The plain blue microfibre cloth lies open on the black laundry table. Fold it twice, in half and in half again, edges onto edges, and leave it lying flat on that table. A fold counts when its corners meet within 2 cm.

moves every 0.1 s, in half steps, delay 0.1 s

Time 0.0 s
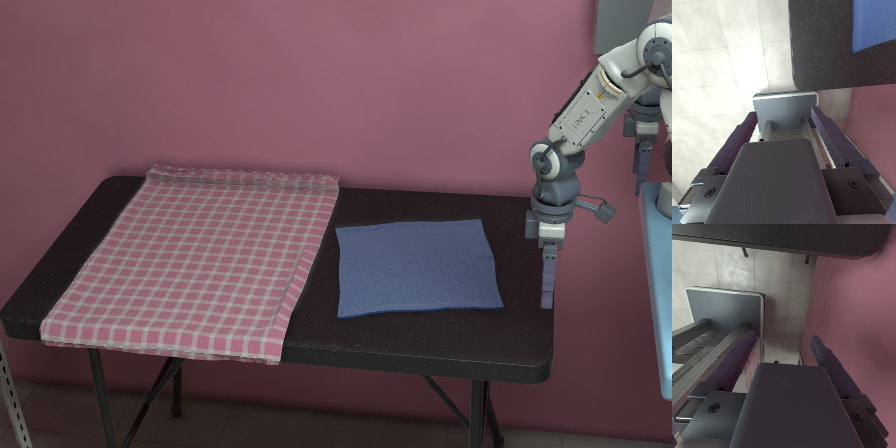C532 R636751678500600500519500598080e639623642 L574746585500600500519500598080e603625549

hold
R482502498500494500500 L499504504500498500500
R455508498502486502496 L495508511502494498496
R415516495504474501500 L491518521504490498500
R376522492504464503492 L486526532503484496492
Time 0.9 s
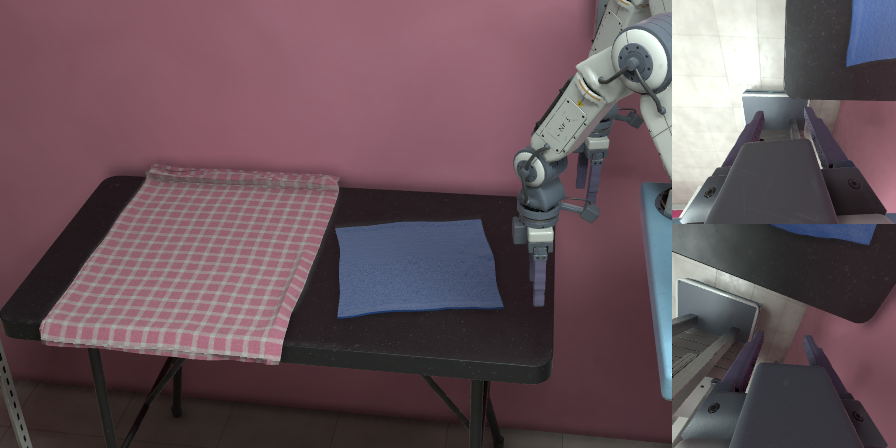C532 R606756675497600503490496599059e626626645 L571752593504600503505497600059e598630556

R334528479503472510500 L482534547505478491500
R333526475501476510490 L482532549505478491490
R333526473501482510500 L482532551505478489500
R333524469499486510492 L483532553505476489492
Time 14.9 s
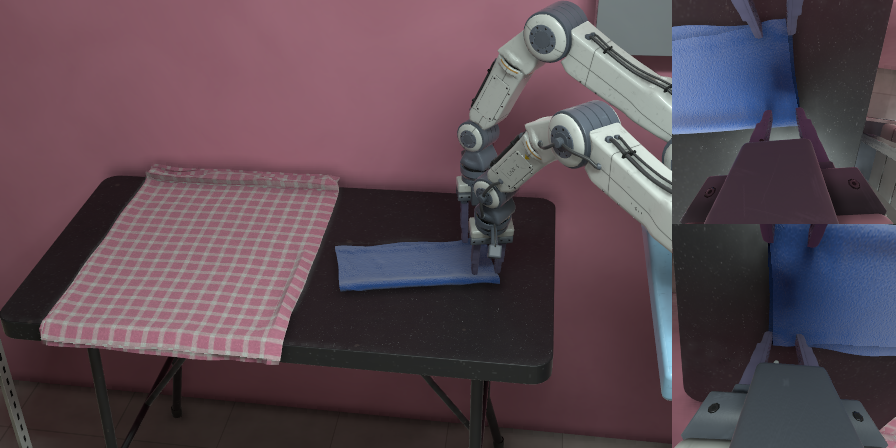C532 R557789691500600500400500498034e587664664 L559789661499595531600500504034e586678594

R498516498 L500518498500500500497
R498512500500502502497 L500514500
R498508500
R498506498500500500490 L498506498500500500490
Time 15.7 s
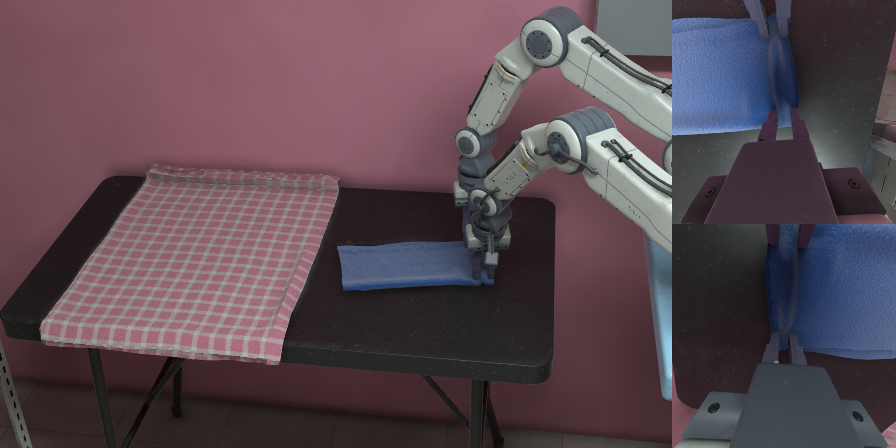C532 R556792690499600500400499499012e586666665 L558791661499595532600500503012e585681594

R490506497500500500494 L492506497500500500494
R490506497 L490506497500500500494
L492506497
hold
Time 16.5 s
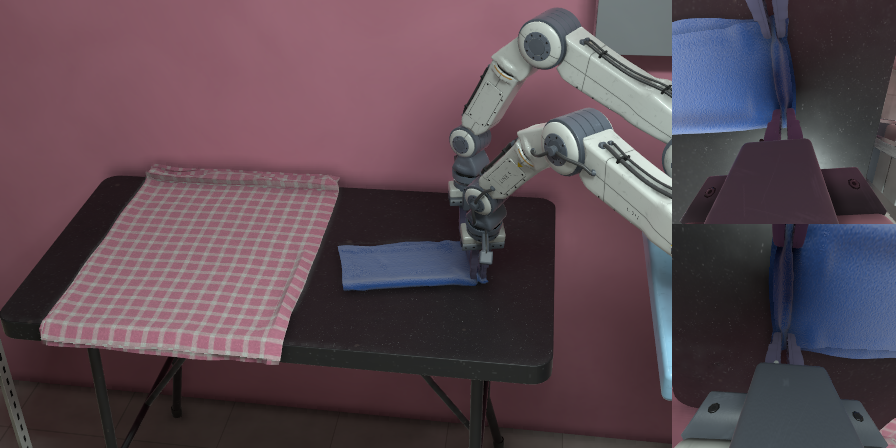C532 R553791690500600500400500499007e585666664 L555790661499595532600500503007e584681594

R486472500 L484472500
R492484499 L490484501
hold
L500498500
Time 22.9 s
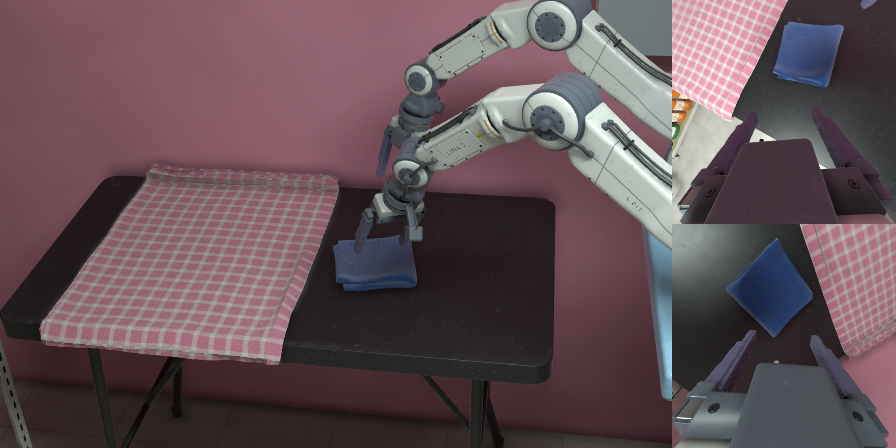C532 R516751687476597507431478569080e585652649 L506750630475589539593510535080e571654566

hold
hold
hold
hold
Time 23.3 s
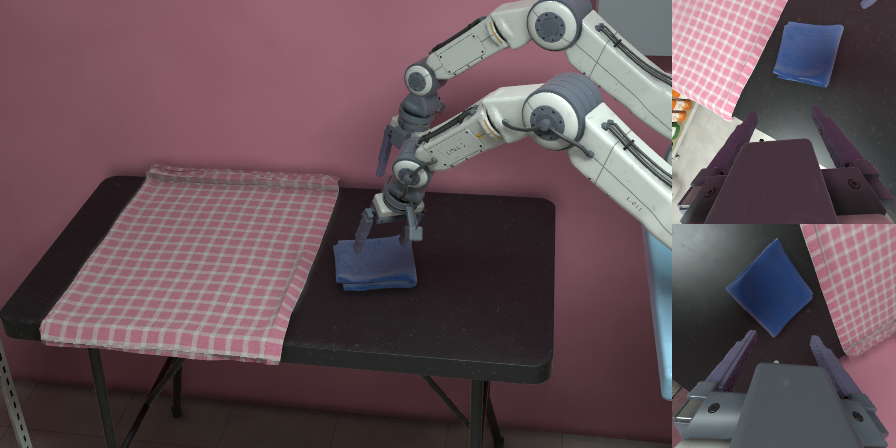C532 R516751687476597507431478569080e585652649 L506750630475589539593510535080e571654566

hold
hold
hold
hold
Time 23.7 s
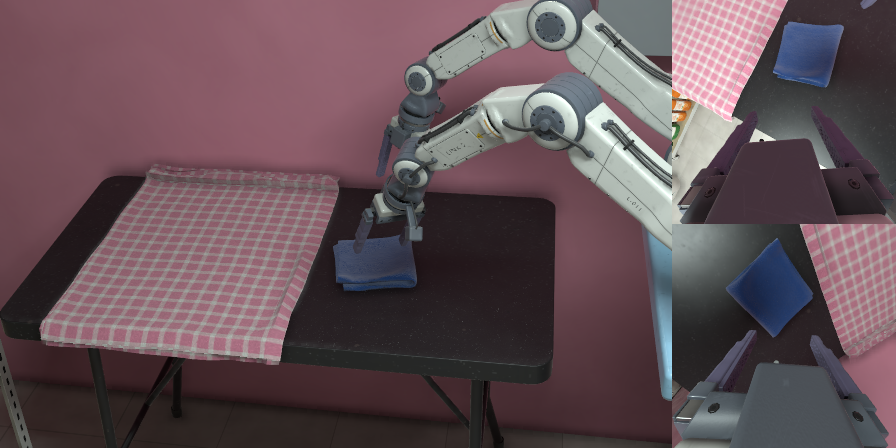C532 R516751687476597507431478569080e585652649 L506750630475589539593510535080e571654566

done
